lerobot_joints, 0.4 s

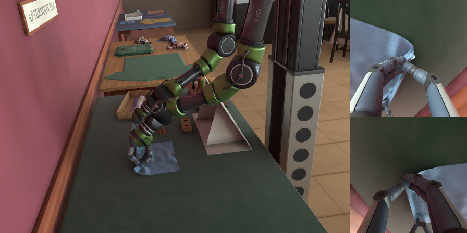R joints -18 0 66 -51 -20 -113, 524 -106 35, 25 7 -96, -96 10 -24, 0, tips 0 -4 145, 12 0 145, -12 5 147. L joints -25 5 61 -59 -32 -93, 534 73 36, 25 -7 -97, 93 30 22, 0, tips 0 -3 143, 12 -14 147, -12 -15 144. Torso joints 840. Base. Camera 454 1189 743, -7 -90 -42, -99 11 -7
{"right_j1.pos": -18.5, "right_j2.pos": 0.1, "right_j3.pos": 65.9, "right_j4.pos": -50.9, "right_j5.pos": -20.3, "right_j6.pos": -112.6, "right_grip.pos": 0, "right_thumb_x.pos": 0.0, "right_thumb_y.pos": -4.3, "right_thumb_z.pos": 145.4, "right_index_x.pos": 11.5, "right_index_y.pos": 0.4, "right_index_z.pos": 145.0, "right_middle_x.pos": -11.5, "right_middle_y.pos": 5.2, "right_middle_z.pos": 147.0, "left_j1.pos": -24.9, "left_j2.pos": 4.6, "left_j3.pos": 61.2, "left_j4.pos": -59.1, "left_j5.pos": -32.4, "left_j6.pos": -92.8, "left_grip.pos": 0, "left_thumb_x.pos": 0.0, "left_thumb_y.pos": -3.1, "left_thumb_z.pos": 142.6, "left_index_x.pos": 11.5, "left_index_y.pos": -13.7, "left_index_z.pos": 146.5, "left_middle_x.pos": -11.5, "left_middle_y.pos": -15.1, "left_middle_z.pos": 144.1, "t1.pos": 840.3, "forward.pos": 0.0, "left.pos": 0.0, "turn_left.pos": 0.0}

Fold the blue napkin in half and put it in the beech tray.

{"right_j1.pos": -18.1, "right_j2.pos": 1.1, "right_j3.pos": 64.2, "right_j4.pos": -41.4, "right_j5.pos": -22.2, "right_j6.pos": -121.5, "right_grip.pos": 0, "right_thumb_x.pos": 0.0, "right_thumb_y.pos": 15.5, "right_thumb_z.pos": 134.2, "right_index_x.pos": 11.5, "right_index_y.pos": -10.9, "right_index_z.pos": 138.8, "right_middle_x.pos": -11.5, "right_middle_y.pos": -11.1, "right_middle_z.pos": 138.9, "left_j1.pos": -24.5, "left_j2.pos": 5.7, "left_j3.pos": 59.0, "left_j4.pos": -52.6, "left_j5.pos": -32.8, "left_j6.pos": -98.9, "left_grip.pos": 0, "left_thumb_x.pos": 0.0, "left_thumb_y.pos": -15.3, "left_thumb_z.pos": 134.9, "left_index_x.pos": 11.5, "left_index_y.pos": 2.1, "left_index_z.pos": 140.4, "left_middle_x.pos": -11.5, "left_middle_y.pos": -8.3, "left_middle_z.pos": 141.8, "t1.pos": 840.3, "forward.pos": 0.0, "left.pos": 0.1, "turn_left.pos": 0.0}
